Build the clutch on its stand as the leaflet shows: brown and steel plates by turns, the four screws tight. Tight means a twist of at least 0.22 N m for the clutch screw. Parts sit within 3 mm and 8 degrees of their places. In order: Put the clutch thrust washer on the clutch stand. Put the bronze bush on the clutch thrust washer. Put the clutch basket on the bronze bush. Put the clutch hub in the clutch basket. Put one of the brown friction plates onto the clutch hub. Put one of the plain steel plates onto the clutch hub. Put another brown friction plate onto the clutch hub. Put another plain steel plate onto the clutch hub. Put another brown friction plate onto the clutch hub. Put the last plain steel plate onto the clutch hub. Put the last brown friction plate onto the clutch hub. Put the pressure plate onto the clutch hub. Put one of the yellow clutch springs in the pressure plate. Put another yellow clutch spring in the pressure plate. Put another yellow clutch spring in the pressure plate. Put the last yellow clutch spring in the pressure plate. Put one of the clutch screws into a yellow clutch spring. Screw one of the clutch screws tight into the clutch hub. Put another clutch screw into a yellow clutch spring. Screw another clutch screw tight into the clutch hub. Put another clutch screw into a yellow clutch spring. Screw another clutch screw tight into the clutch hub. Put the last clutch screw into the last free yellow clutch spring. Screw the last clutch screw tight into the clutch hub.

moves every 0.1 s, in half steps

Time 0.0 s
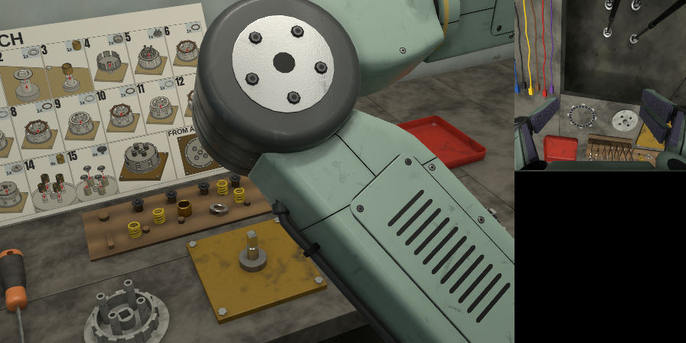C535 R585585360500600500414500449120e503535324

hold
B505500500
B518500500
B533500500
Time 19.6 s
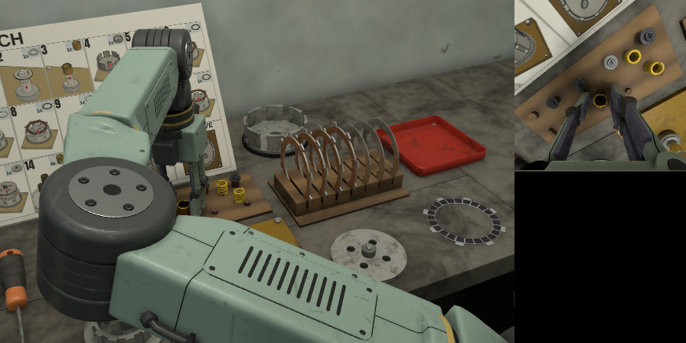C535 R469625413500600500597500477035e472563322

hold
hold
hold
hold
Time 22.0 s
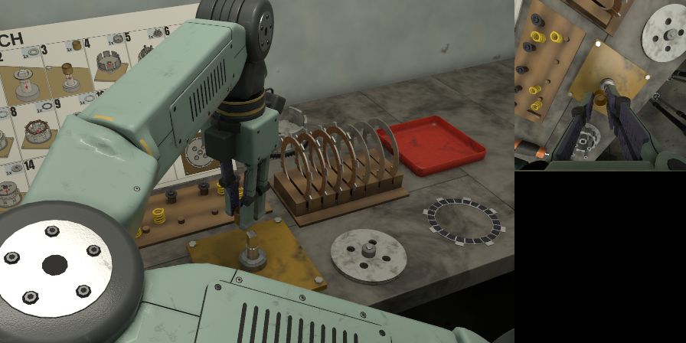C535 R495608386499600500579501439021e471556300

R520506479499508497500
R511506487500506500500
R506502494
hold
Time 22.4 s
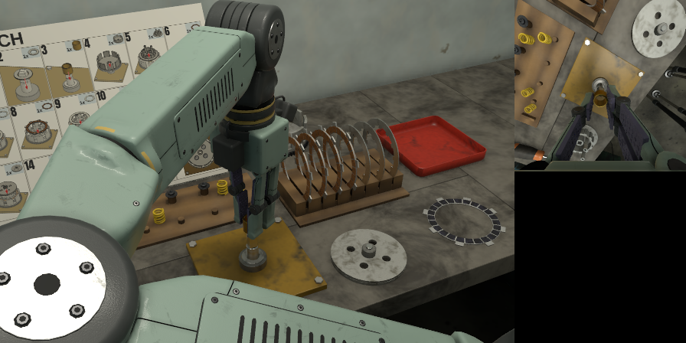C535 R497608383499600500577501436021e470557297

hold
hold
R500502500
R502504501
R502506501
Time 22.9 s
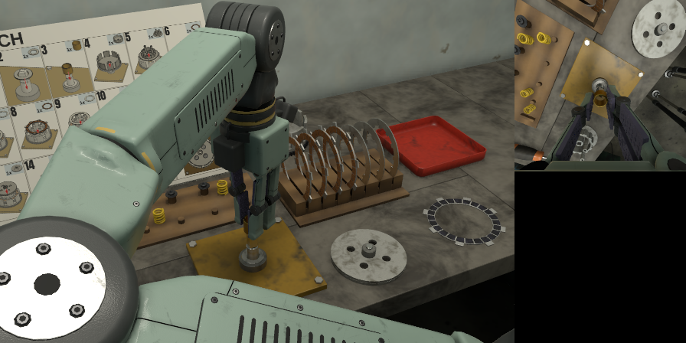C535 R497609383499600500577500436021e470557298

R502510501
R500510500
R500512500
R500512500
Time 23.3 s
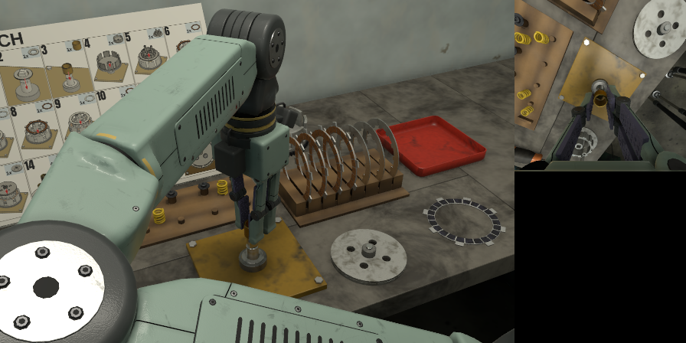C535 R497611383499600500577501436021e470558298

R500512500
R501512498
R501510498
R500510500
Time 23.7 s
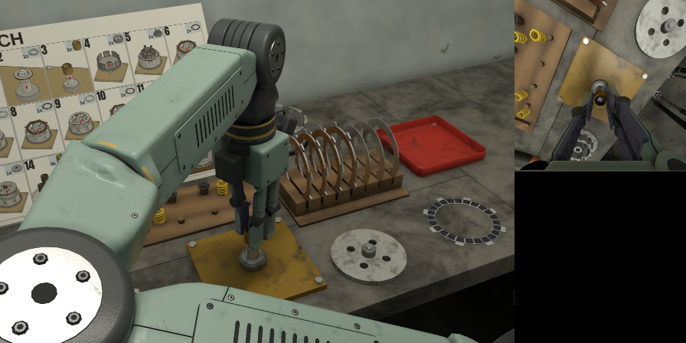C535 R497614383499600500577501436021e470559297

R502512501
R502512501
R500512500
R500510500
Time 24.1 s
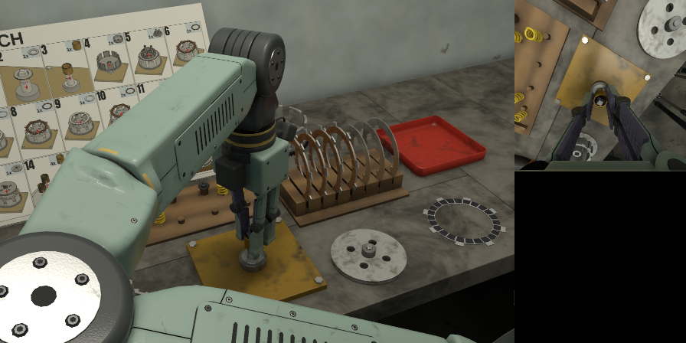C535 R497616383499600500577500436021e469560298

R500510500
R500512500
R500512500
R500510500
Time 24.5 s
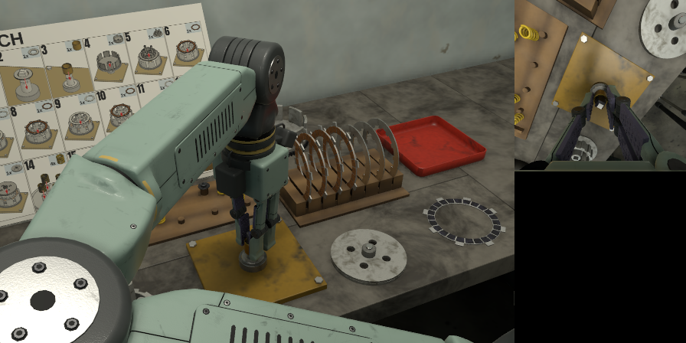C535 R497619383499600500577500436021e469561298

R502510501
R502512501
R500512500
R500508500
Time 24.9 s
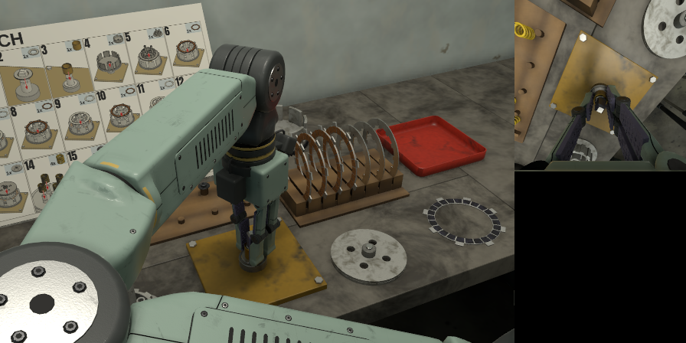C535 R497621383499600500577500436021e469562298

hold
hold
R500500500
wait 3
R500500500500500500514
R500500500500500500510
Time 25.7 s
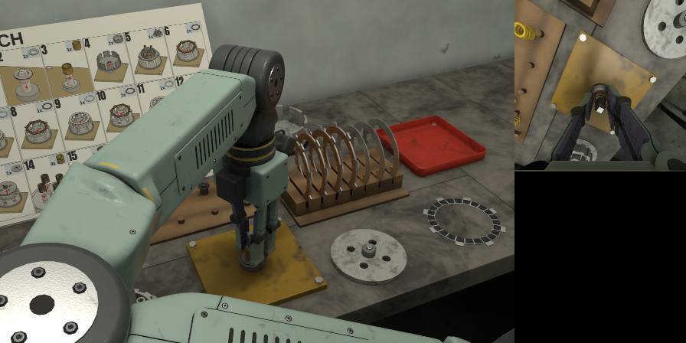C535 R497621383499600500577500436027e469563298

hold
hold
hold
hold
R500490500
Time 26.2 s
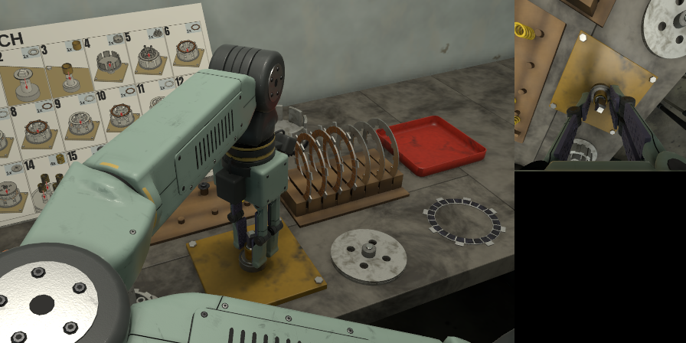C535 R497621383499600500577500436032e469563298

R502476501
R501454503
R502438507
R505434523
